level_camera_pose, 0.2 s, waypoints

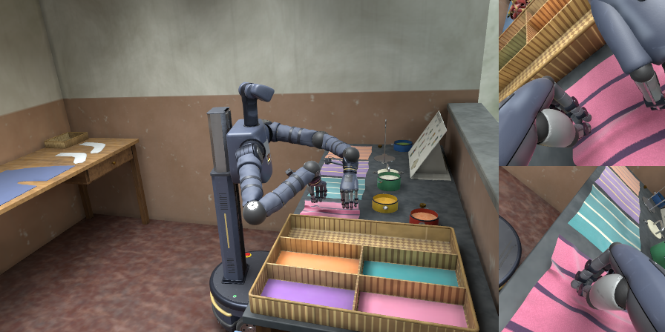R 227 799 1649, 0 100 0, 33 0 94, 0, tips 12 52 121, 22 54 126, 4 62 126, -14 66 125, -31 67 112. L 358 800 1593, 0 100 0, 33 0 95, 1, tips 13 -42 124, 20 -57 127, 3 -61 127, -14 -67 126, -31 -67 112. Base. Camera 1630, -3 34 94, 100 8 0
R557700662500600500533500594000t500500500i500500500m500500500r500500500l500500500 L589700648500600500533500595001t500500500i500500500m500500500r500500500l500500500 B500500500

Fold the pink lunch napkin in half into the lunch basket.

R557701662500600500533500594094t502442503i501549499m500543500r501537498l502532494 L590701648499600500533500595093t502554499i500455498m501456499r501463497l503467493
